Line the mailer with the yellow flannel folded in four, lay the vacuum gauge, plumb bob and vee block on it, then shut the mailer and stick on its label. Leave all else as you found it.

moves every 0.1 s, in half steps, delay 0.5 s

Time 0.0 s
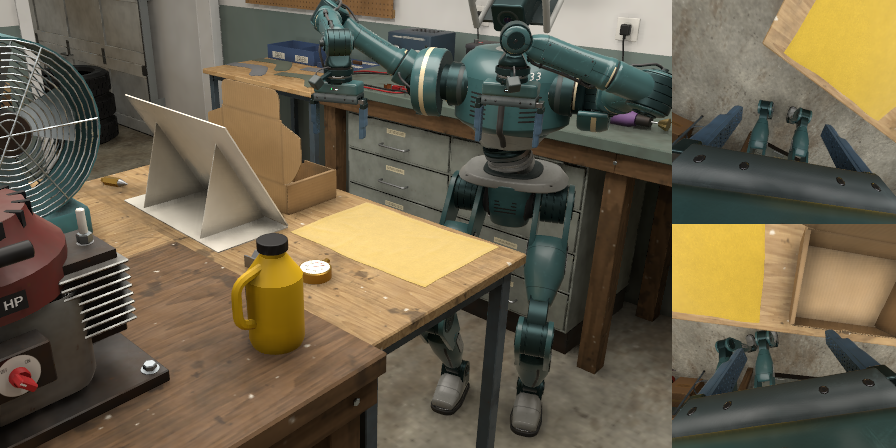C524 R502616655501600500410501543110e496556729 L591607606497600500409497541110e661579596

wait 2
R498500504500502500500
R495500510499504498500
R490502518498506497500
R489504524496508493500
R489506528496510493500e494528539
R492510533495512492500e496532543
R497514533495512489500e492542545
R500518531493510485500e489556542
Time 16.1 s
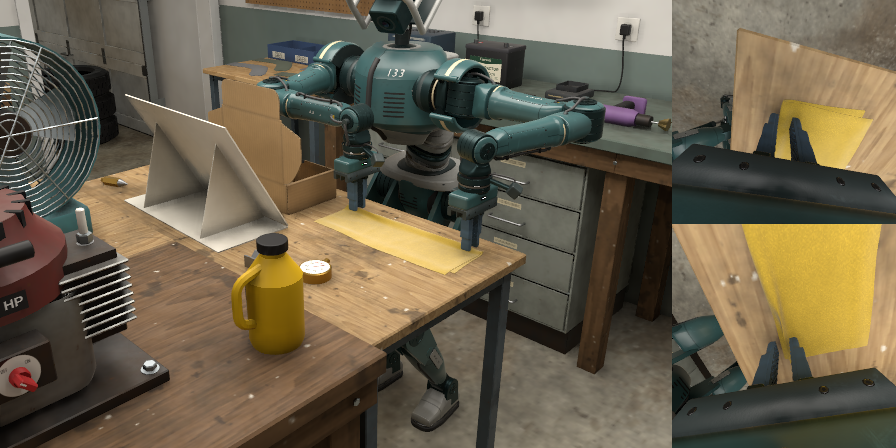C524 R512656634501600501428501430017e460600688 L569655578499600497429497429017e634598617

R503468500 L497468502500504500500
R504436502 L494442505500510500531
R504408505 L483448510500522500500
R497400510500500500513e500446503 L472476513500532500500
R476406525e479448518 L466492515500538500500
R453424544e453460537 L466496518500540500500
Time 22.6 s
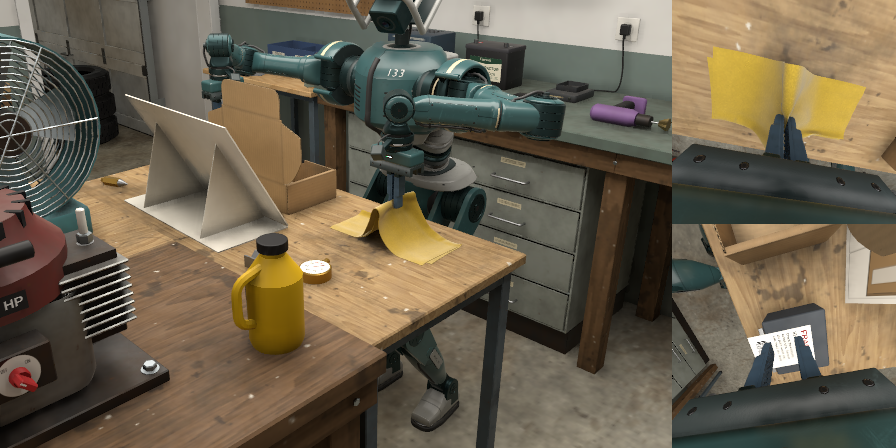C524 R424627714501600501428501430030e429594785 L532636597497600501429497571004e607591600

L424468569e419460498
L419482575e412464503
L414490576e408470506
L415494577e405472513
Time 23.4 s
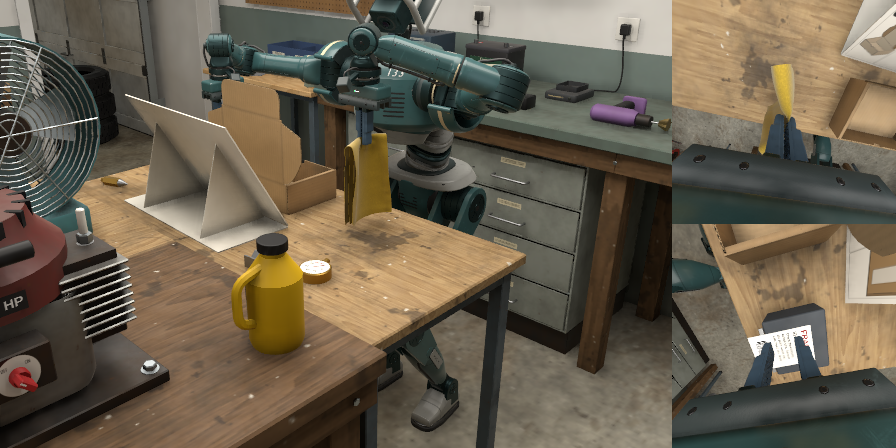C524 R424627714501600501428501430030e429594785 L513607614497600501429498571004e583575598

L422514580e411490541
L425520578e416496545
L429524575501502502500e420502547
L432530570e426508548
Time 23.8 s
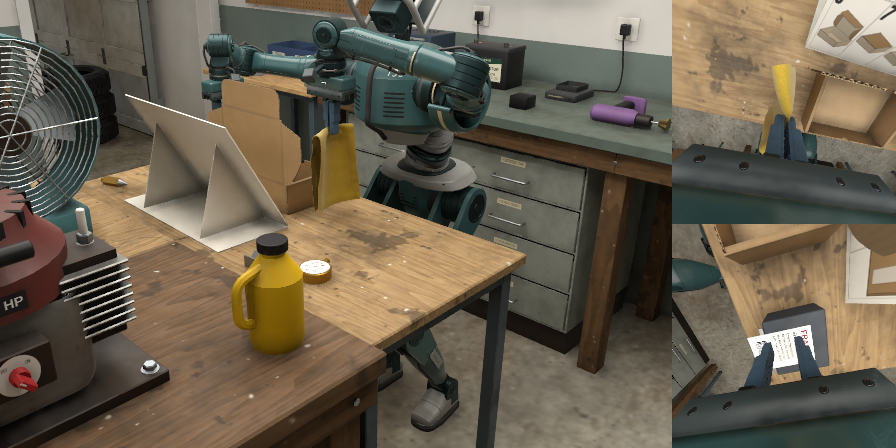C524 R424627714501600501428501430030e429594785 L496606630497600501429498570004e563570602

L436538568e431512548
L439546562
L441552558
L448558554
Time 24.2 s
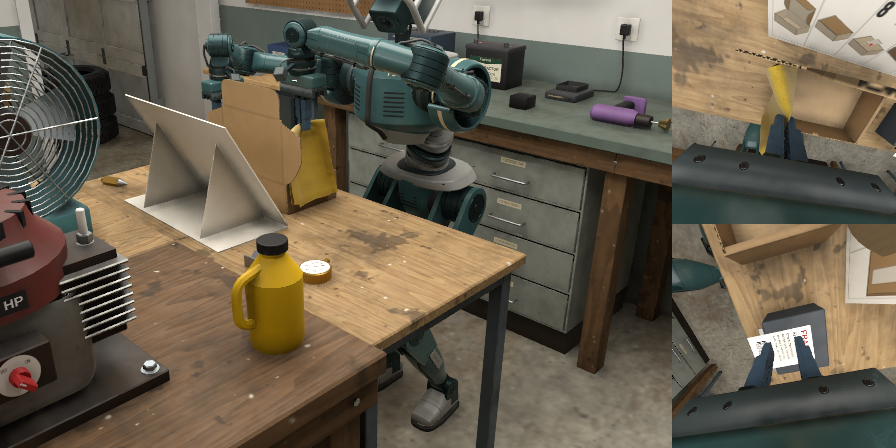C524 R424627714501600501428501430030e429594785 L479609647497600501429498571004e544567611

L454564549
L459568543
L466570538
L472570533
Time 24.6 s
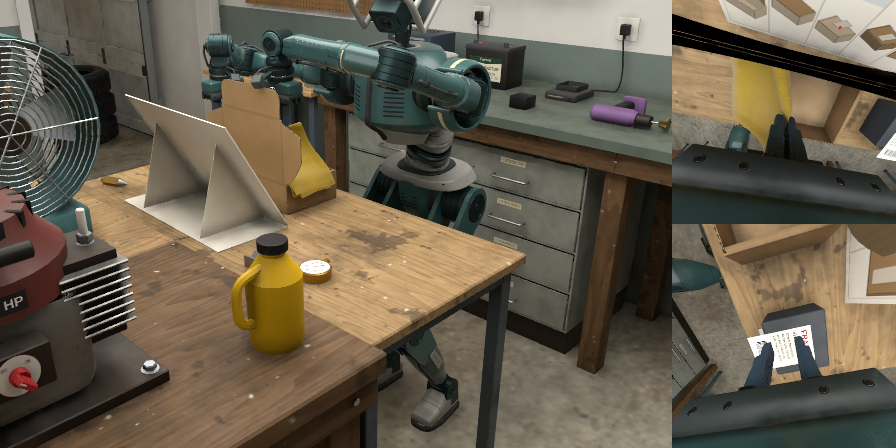C524 R424627714501600501428501430030e429594785 L466617661497600501430498571004e529570621

L474568529
L481562524
L484556522
L486550518
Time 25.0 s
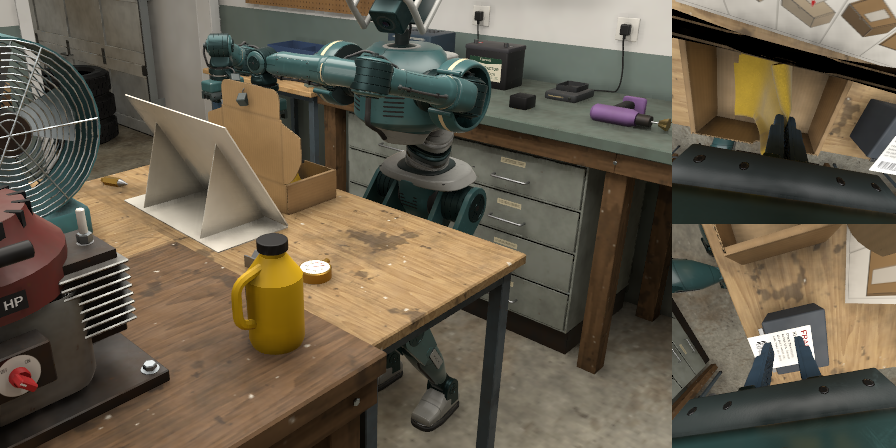C524 R424627714501600501428501430030e429594785 L456630671497600501430497571004e519577630

L488544514
L493528508
hold
hold
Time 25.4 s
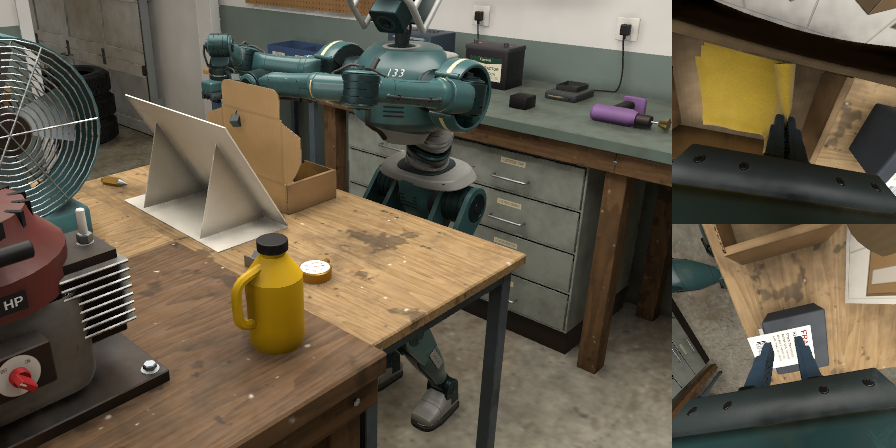C524 R424627714501600501428501430030e429594785 L450644678497600501430497571004e513585636

hold
hold
L500500500500500500514
L498500501
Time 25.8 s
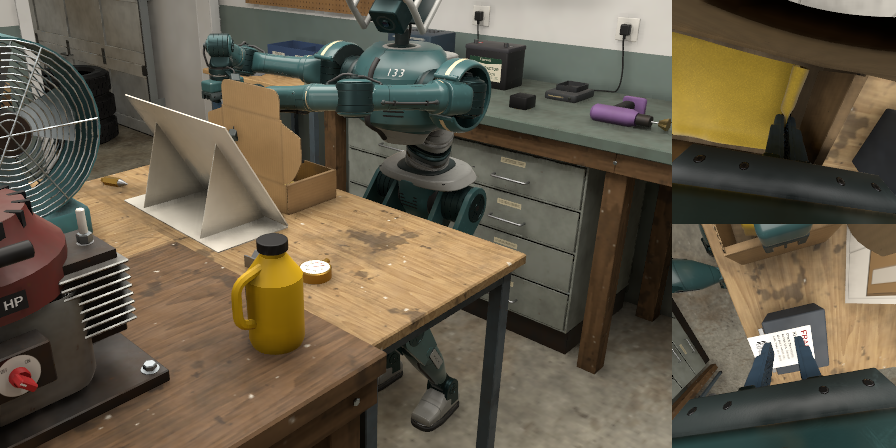C524 R424627714501600501428501430030e429594785 L448653681497600501430497571004e511590639

hold
hold
L500490500
L500472500
L500444500
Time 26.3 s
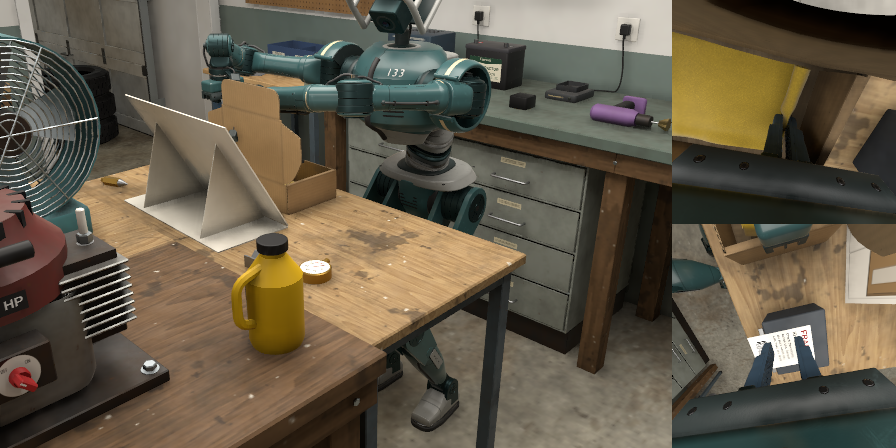C524 R424627714501600501428501430030e429594785 L448653681497600501430497571011e511590639

L501416502
L511402492500498500500
L527404475
L547428453500496500540
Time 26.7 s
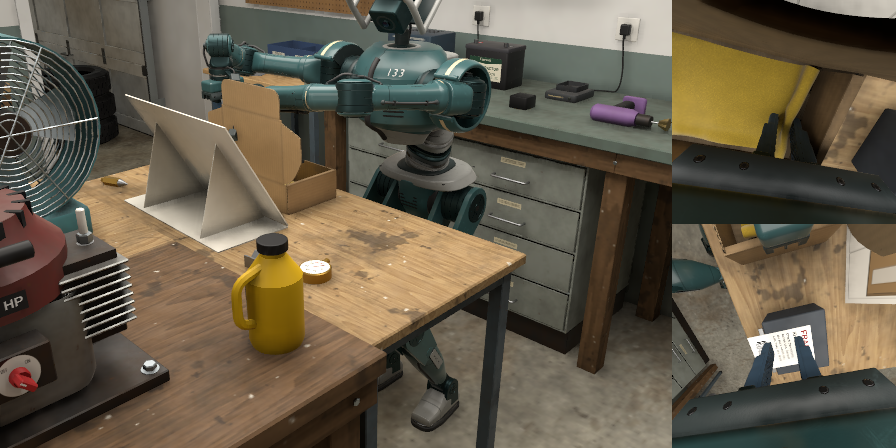C524 R424627714501600501428501430030e429594785 L448652681497600501430497571018e511589639

L563464434500494500540e557468426
L575492422499494498540
L578504417500494497540
L578508417500492497540
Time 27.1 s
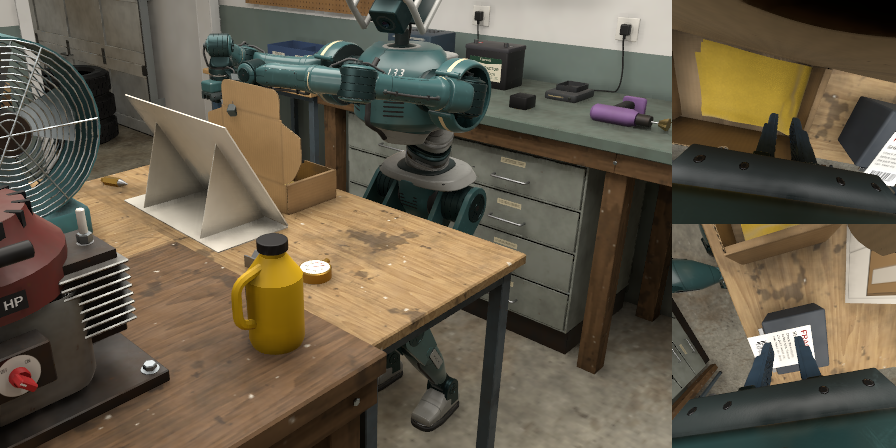C524 R424627715501600501428501430030e429594785 L449634680496600501429497571018e512581639

L580510416502492499538
L581510418500494500500
L583510417499494498500
L582510419500492497500e598504450
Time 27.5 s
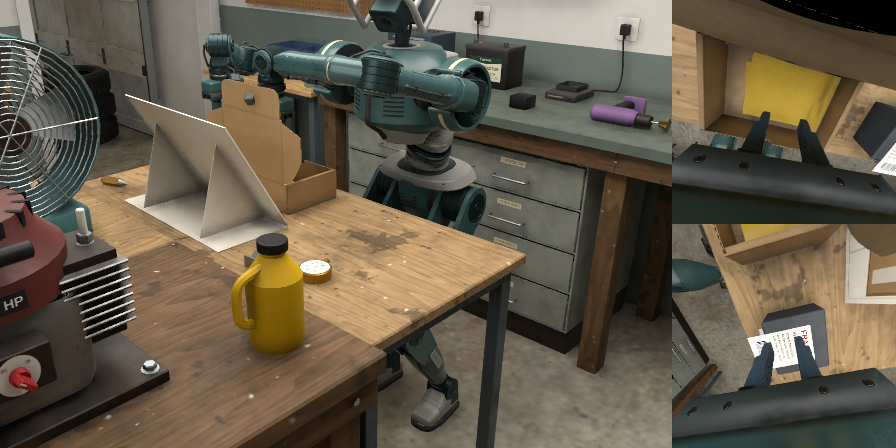C524 R424627714501600501428501430030e429594786 L463627666496600501427497568044e523574625

L581510421500492497500
L580508423499494498500
L582510422499494498500
L574512415500492500500
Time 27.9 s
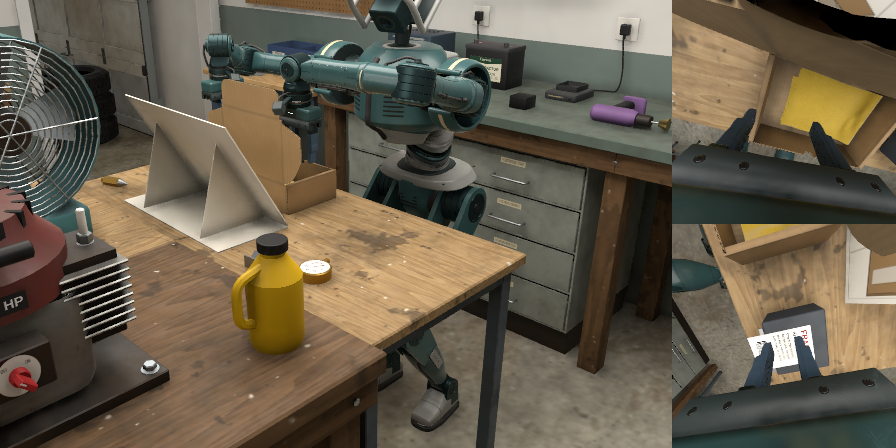C524 R424627714501600501428501430030e429594786 L479629649496600501424496564080e541576609

L560514406500492500500
L535516399499492498500
L509516394500492497500e528512497
L488516392499494498500e502506499
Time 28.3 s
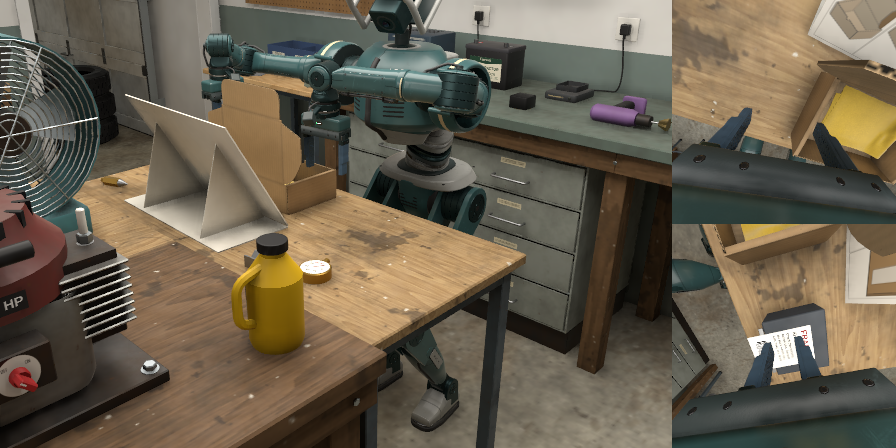C524 R424627714501600501428501430030e429594786 L496631632496600500420497560086e562578600

L474516390500494500500
L468516392500494500500
L465516392498492501500
L463514393497492500500
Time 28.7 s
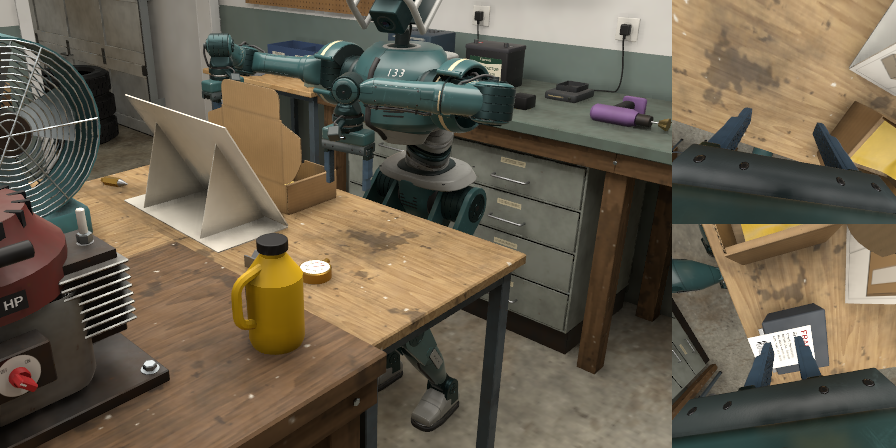C524 R424627714501600501428501430030e429594785 L507634613496600501417497556086e580583596

L462516394497494500500
L461516397498494501500
L465514402498494501500
L469512411498494501500
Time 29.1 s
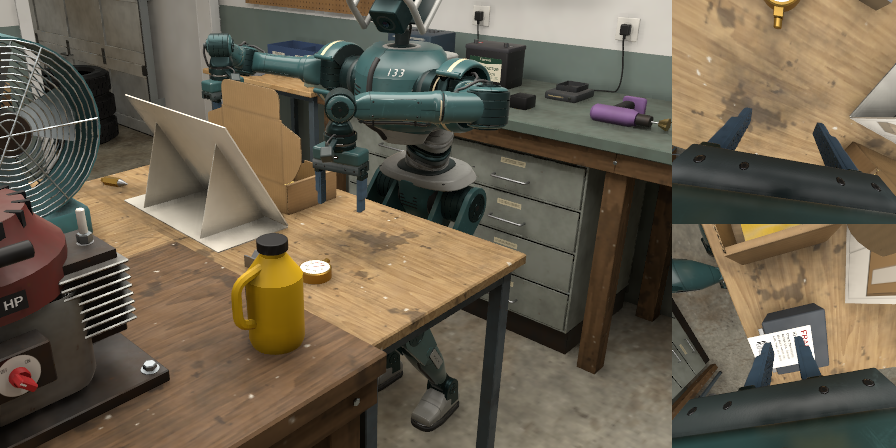C524 R424627714501600501428501430030e429594785 L501637590497600501415497552086e577585596

L475510429
L478508444497496500500
L485504466
hold
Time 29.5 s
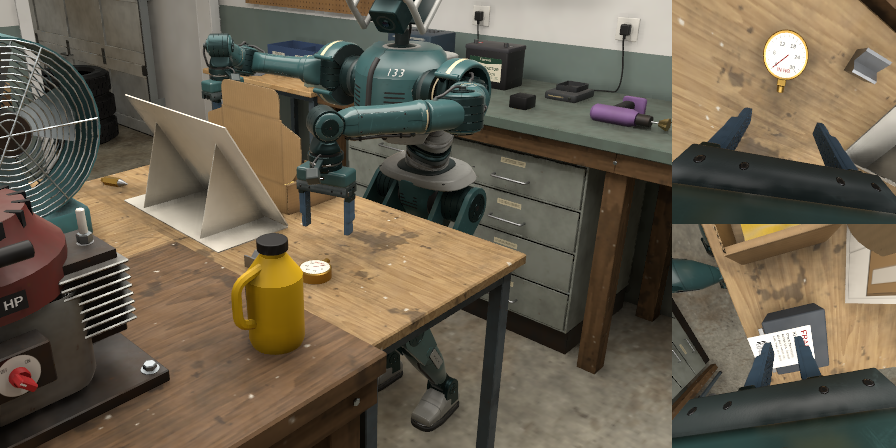C524 R424627714501600501428501430030e429594785 L494640568497600501412497547086e565588597

L496500498498500501500
L497500500
L496502501
L496520498
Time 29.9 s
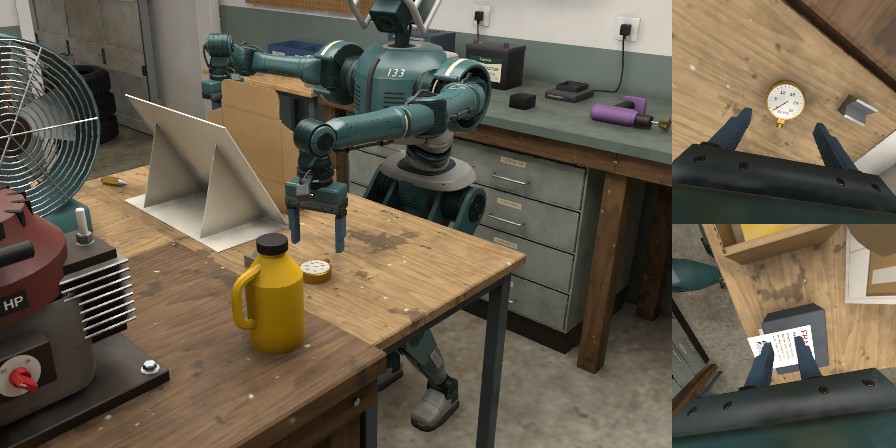C524 R424627714501600501428501430030e429594785 L490642553497600501410497544086e547591603

L497542492
L496552491
L494550492
L495540496
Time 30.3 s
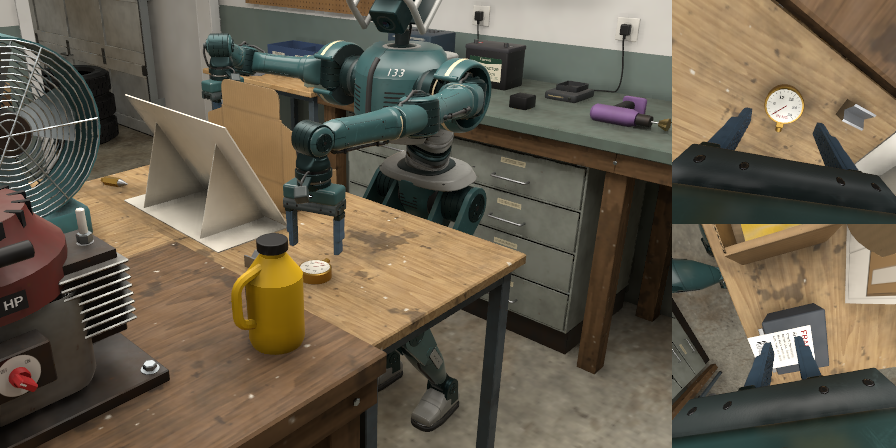C524 R424627714501600501428501430030e429594785 L490642553497600500410497544086e544591605

L499532498500500500460
L500518497500500500460
L500506500500500500460e503502498
L498500501500500500460
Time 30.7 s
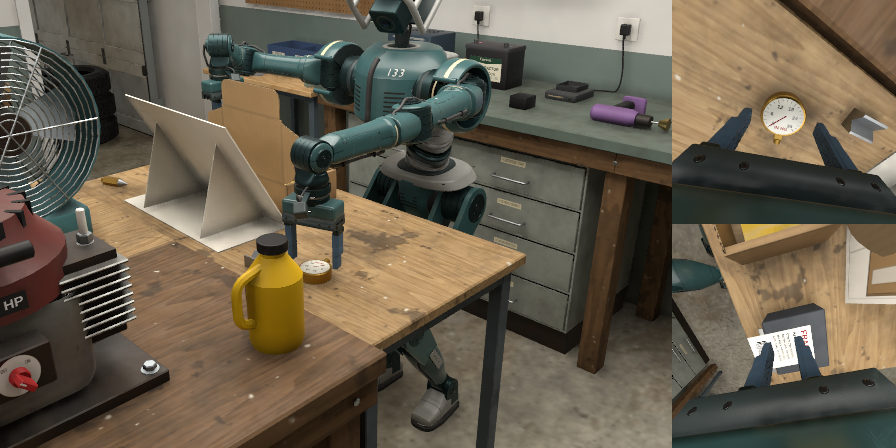C524 R424627714501600501428501430030e429594785 L489650551497600500410497544086e540595606

L500498500500500500460
L500500500500500500490
L500500500500500500490
L500500500500500500490
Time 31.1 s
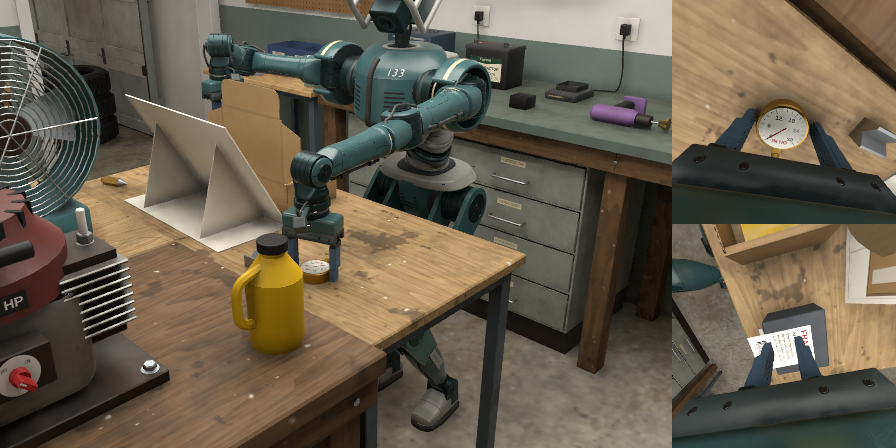C524 R424627714501600501428501430030e429594785 L489656551497600500410497544072e535599610

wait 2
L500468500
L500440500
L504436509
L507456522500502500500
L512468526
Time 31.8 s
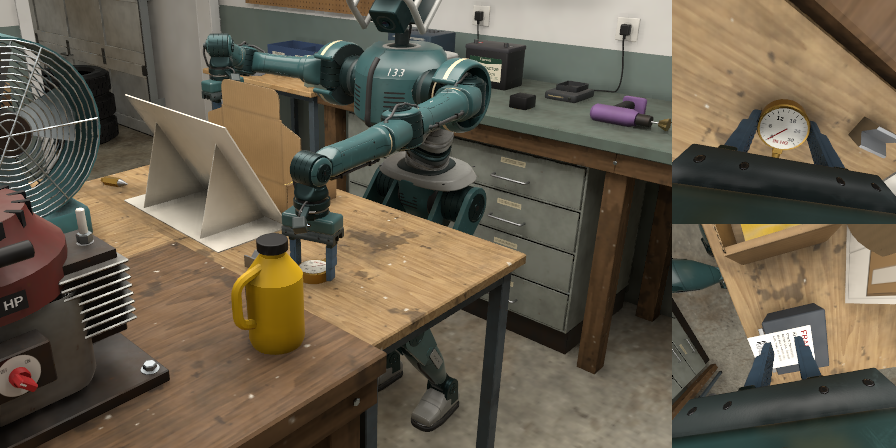C524 R424627714501600501428501430030e429594785 L488656551497600500410497544063e536599609

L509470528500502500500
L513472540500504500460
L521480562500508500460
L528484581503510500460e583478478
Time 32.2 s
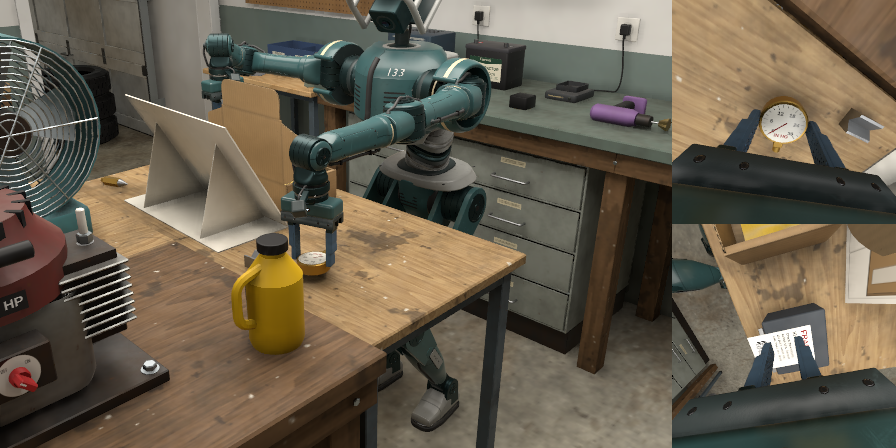C524 R424627715501600501428501430030e429594786 L489646553497600500411497545064e544592604

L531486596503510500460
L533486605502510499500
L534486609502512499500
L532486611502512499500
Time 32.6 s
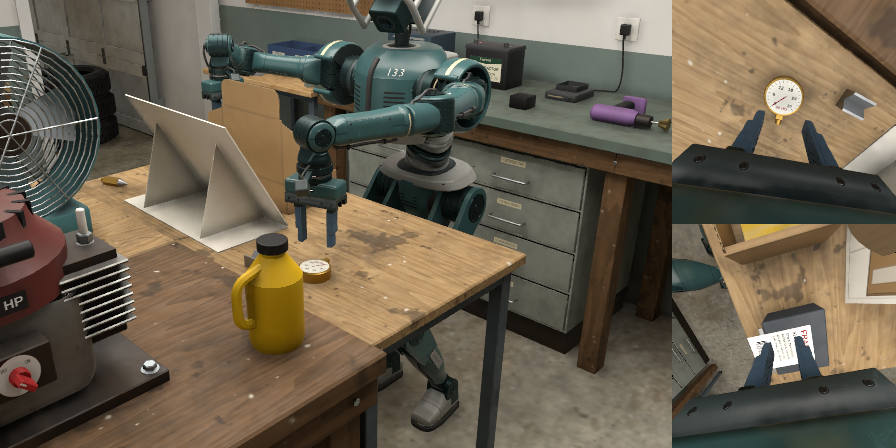C524 R424627715501600501428501430030e429594786 L491641558497600499411498546049e553589600

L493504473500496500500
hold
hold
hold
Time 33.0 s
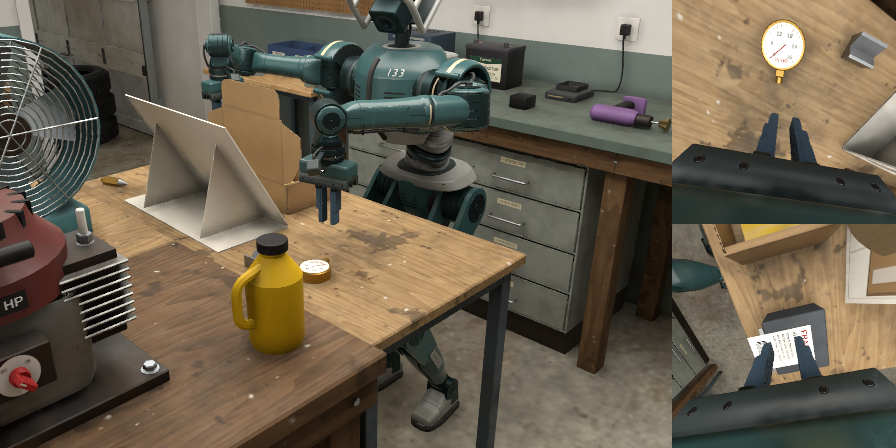C524 R424627714501600501428501430030e429594785 L497637577497600499415497553013e570585597

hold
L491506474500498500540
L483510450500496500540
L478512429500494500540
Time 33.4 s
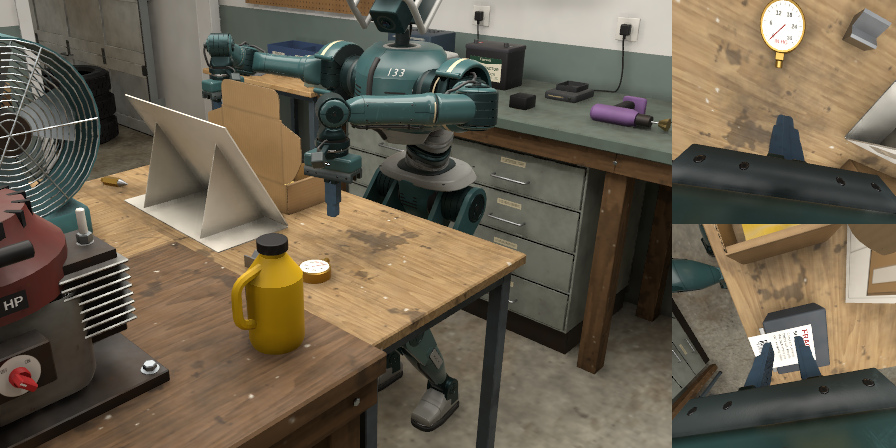C524 R424627714501600501428501431030e429594786 L498637579497600499415498553000e571586596

L476512421500492500540
L475512419500492500540
L477512425500492500540
L480510440498494501540
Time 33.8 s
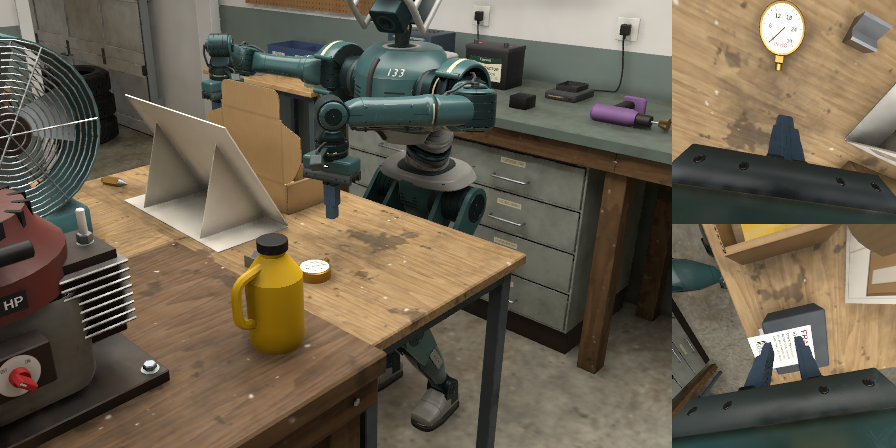C524 R424627714501600501428501430030e429594785 L497637578497600499415498553003e570586597

L486508458498496501538
L488504467
L492504476497498500500
Le446508535
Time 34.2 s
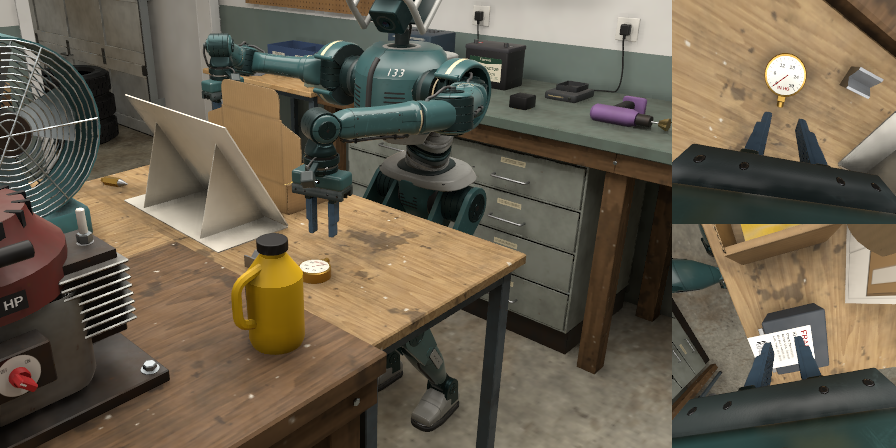C524 R424627714501600501428501430030e429594785 L492640562497600500412497548039e558588599

Le471504519
L500500497500500500500e482502513
hold
hold
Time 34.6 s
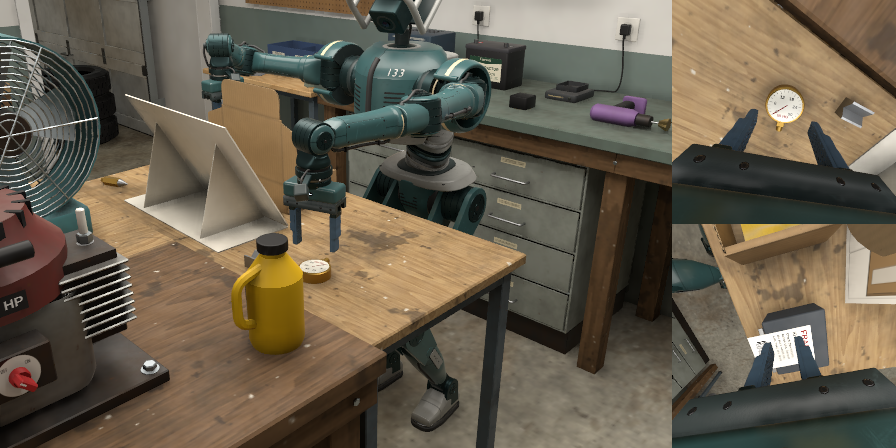C524 R424627714501600501428501430030e429594785 L489641552496600500411497545075e542591605

L500500500
hold
L498506501
L498526504e526510481
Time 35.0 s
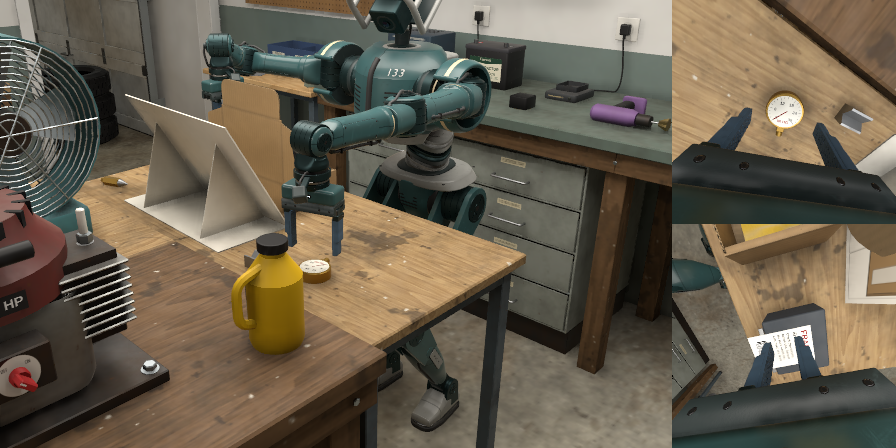C524 R424627714501600501428501430030e429594785 L489642551497600499411497545086e536592609

L499548506500498500500e541516472
L501556504
L498548504
L498538504
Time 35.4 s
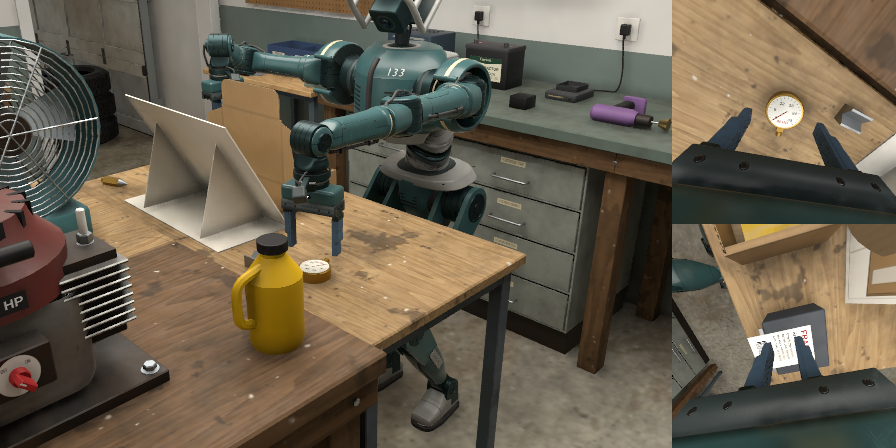C524 R424627714501600501428501430030e429594786 L489642551497600499411497545086e535592610

L501528502500500500460
L500514500500500500460
L500504500500502500460
L498500501500502500460
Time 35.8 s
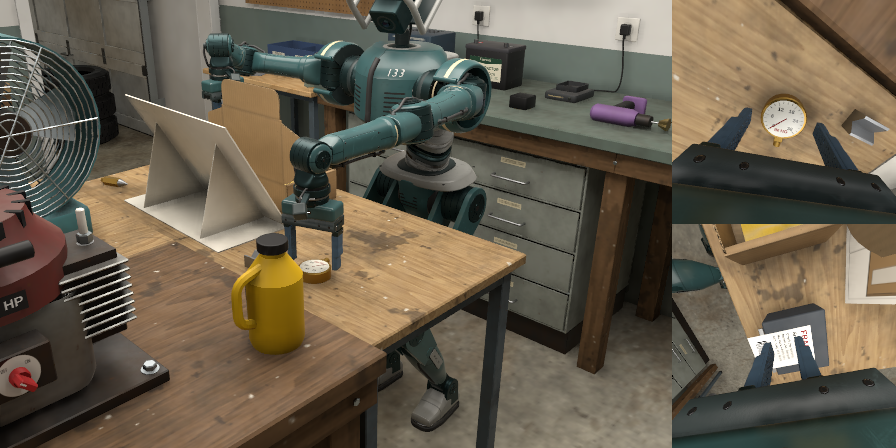C524 R424627714501600501428501430030e429594785 L489651552497600499410498544086e540595606

L500500500500500500460
L500500500500500500490
L500500500500500500490
L500500500500500500490
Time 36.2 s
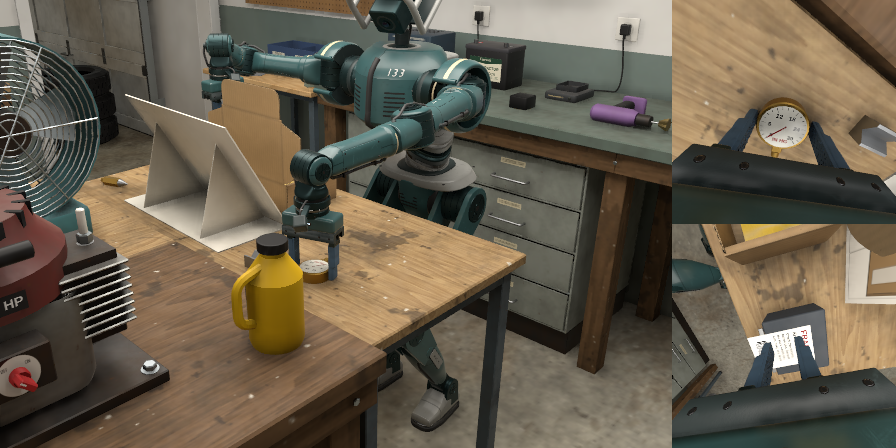C524 R424627714501600501428501430030e429594785 L489656552497600499410498544067e541598606

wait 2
L500470500
L500440503
L505428516501500502500
L512438533501502502500
L516450545500504500500
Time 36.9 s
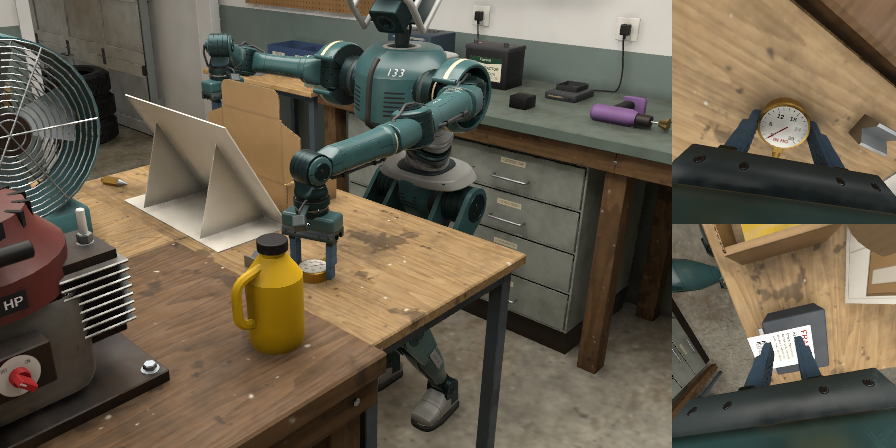C524 R424627714501600501428501430030e429594785 L489656552497600499410498545063e541598606

L522464566500508500500
L526478583502510499500
L531482596503510500500
L533484605503510500500
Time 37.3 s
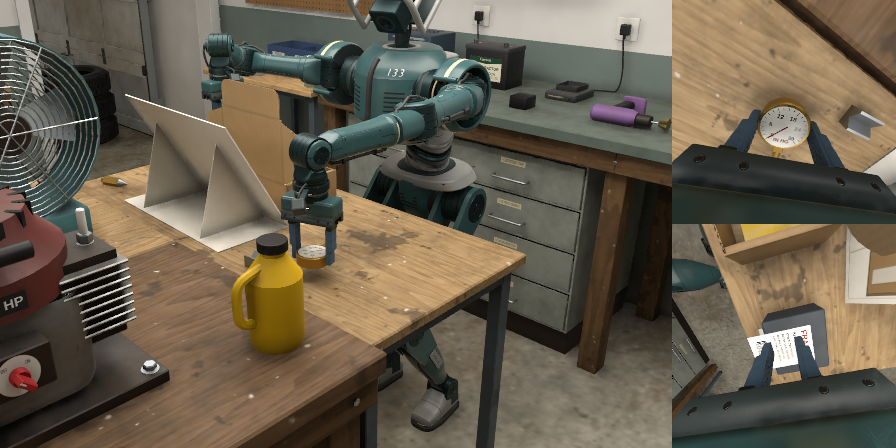C524 R424627715501600501428501430030e429594785 L489647554497600499410497545063e544593604

L535484611502512499500
L536486610502512499500
L534484609502512499500
L534484609503512500500
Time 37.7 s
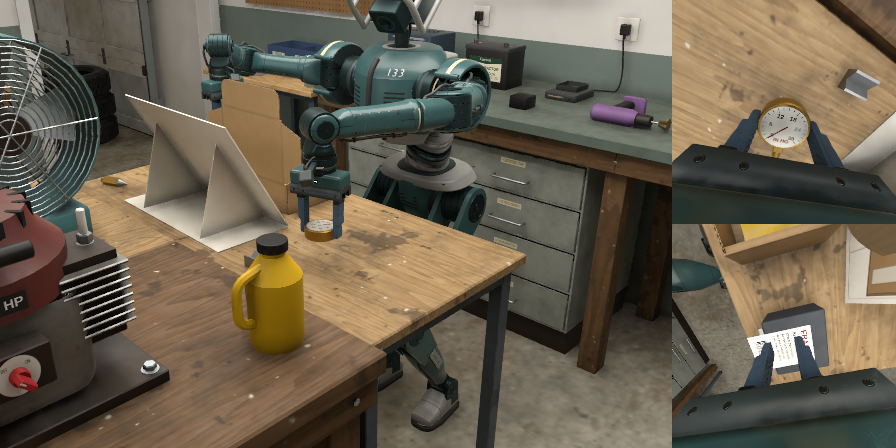C524 R424627714501600501428501430030e429594785 L494639569497600499413498550063e565586597

L528484611503512500500
L519486613502512499500
L494486609502512499500e471482504
L467486604500512500500e442474508
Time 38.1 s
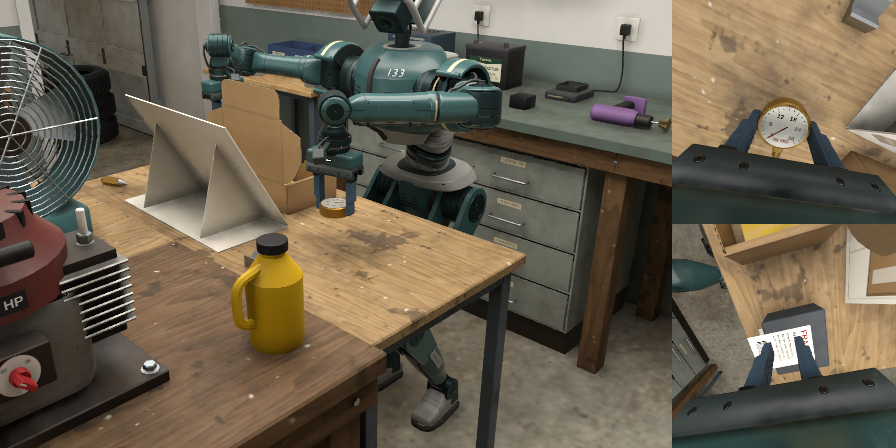C524 R424627714501600501428501430030e429594785 L500636588497600499417498556063e575584596

L439488592500512500500e414476514
L422492583500510500500e399480522
L415494577503508500500
L414494579501506502500
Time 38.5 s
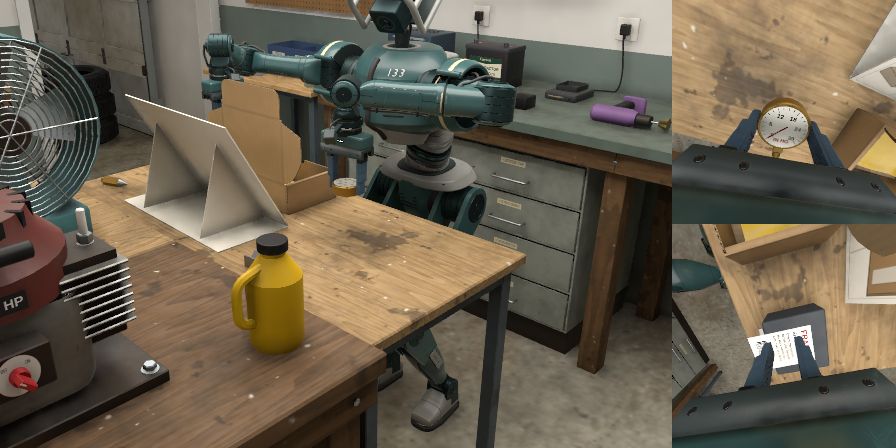C524 R424627714501600501428501430030e429594785 L506633611497600500422497563063e580583596

L415498580
L419502579
L428520571
L440542560
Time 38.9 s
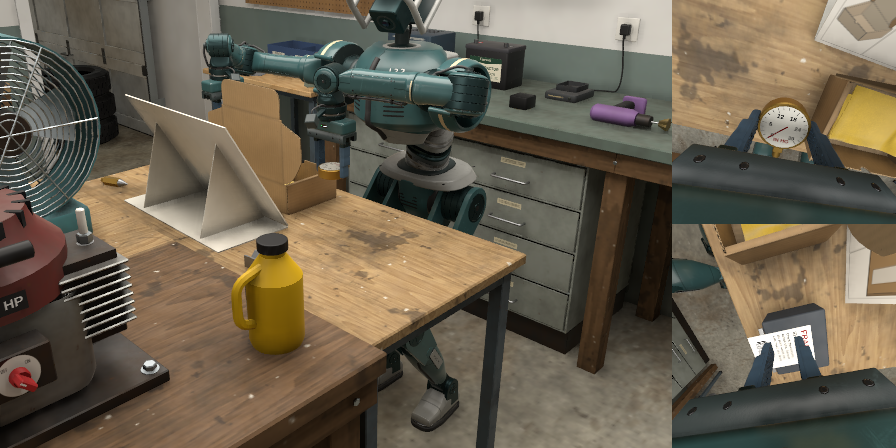C524 R424627714501600501428501430030e429594785 L493631633497600500428498569063e558578601

L462568536e455526526
L482584516
L497578502
L501564502
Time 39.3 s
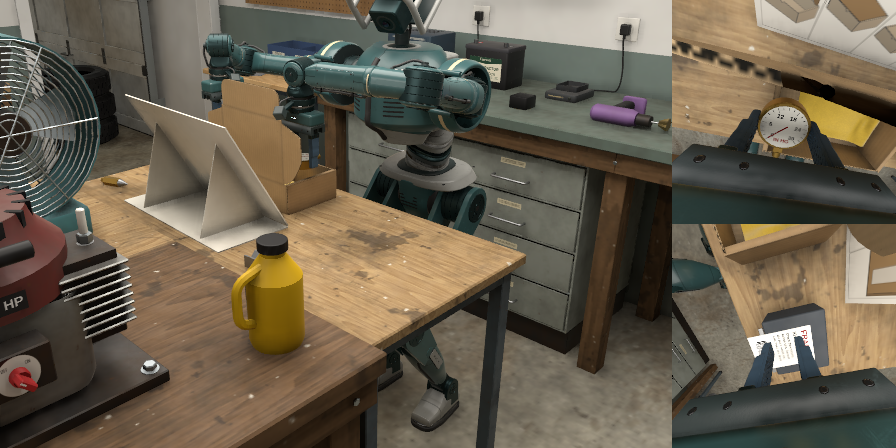C524 R424627714501600501428501430030e429594785 L478630647497600501429497571063e542577608

L502544499
L502532499
L500516497
L500506500500500500514
